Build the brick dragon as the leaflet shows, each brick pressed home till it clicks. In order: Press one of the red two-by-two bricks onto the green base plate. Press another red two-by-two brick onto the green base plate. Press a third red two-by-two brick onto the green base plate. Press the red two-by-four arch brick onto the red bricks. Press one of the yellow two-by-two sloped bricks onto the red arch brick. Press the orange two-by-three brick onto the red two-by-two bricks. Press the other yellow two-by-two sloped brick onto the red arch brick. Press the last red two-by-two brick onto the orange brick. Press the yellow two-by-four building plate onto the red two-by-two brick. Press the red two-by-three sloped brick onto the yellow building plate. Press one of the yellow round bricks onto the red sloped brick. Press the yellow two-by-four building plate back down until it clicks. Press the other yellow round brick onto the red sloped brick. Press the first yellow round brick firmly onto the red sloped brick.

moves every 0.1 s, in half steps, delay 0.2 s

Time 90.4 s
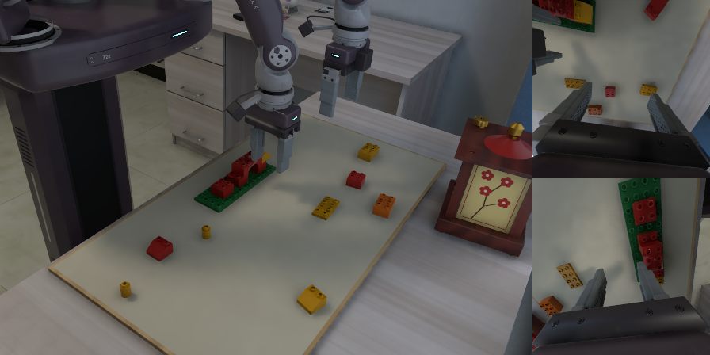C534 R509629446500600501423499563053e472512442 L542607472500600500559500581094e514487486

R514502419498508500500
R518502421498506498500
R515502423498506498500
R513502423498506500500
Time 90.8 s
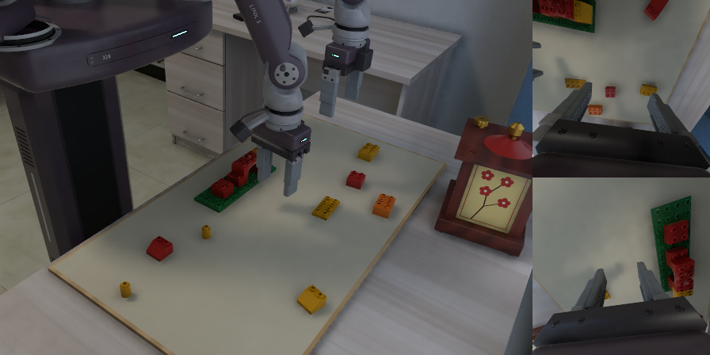C534 R512630428500600501426500567053e473514431 L542607472500600500559500581094e514487486

R514500421500506500500
R514498419500506498500
R514500419498506498500
R516502421498506500500
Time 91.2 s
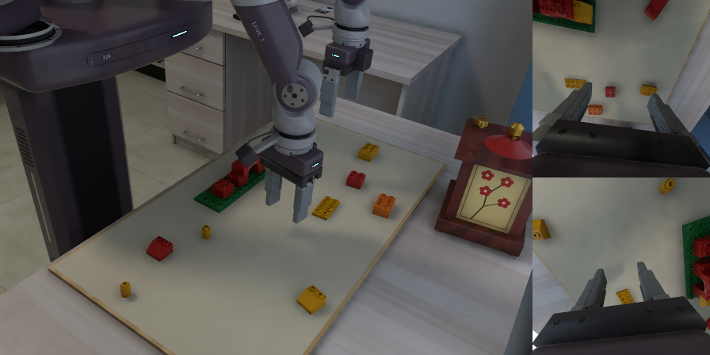C534 R516630408501600501430500571053e474517420 L542607472500600500559500581094e514487486

R517500423498506500500
R519498425498506500500
R519500429498506500500
R517502433498506498500
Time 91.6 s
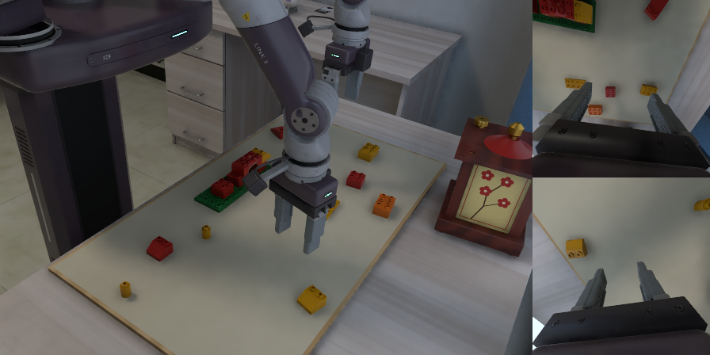C534 R520630393500600501433499574053e474523410 L542607472500600500559500581094e514487486

R515500439498506498500
R512500447
R510504458500504500500
R507510470
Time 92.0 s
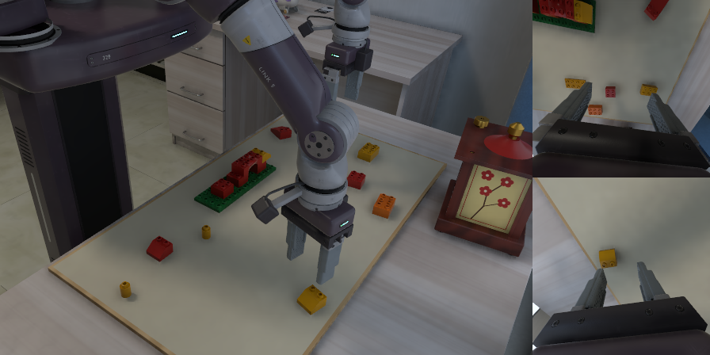C534 R523631379500600500436500577053e474529402 L542607472500600500559500581094e514487486

R503514482498502498500
R498514494
hold
hold
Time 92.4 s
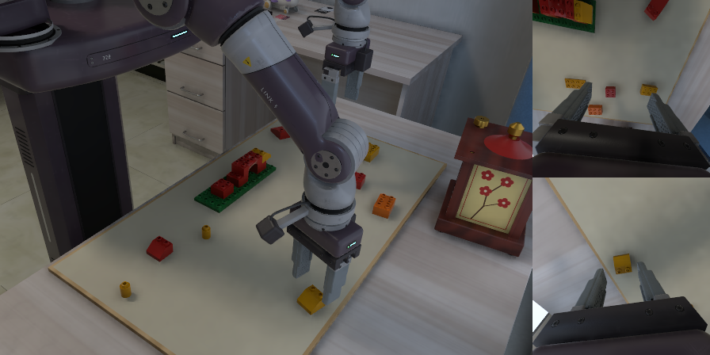C534 R524634375501600500437500578053e474535400 L542607472500600500559500581094e514487486

hold
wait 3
R500498502
hold
hold
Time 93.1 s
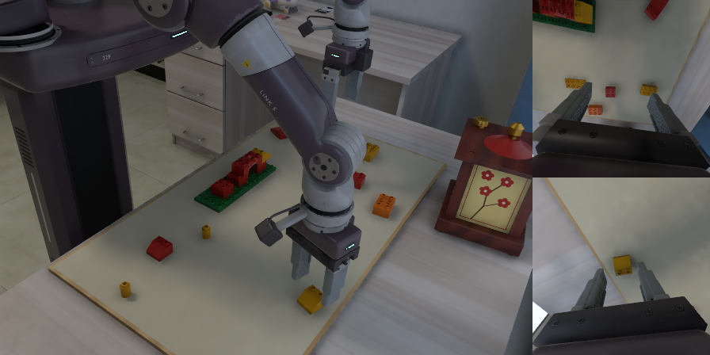C534 R524634375501600500437500578053e474535400 L542607472500600500559500581094e514487486

hold
L500500498500496500500
L500502494500490500496
L505506488500486500500
L507508486500482500493
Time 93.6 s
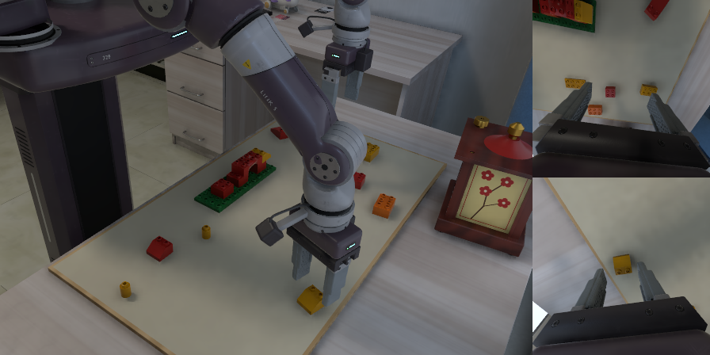C534 R524634375501600500437501578053e474535400 L543607472500600500557500582094e514487486

L509510482500478500500
L511512480500474498495
L511516480500470500500
L513514479498468500495
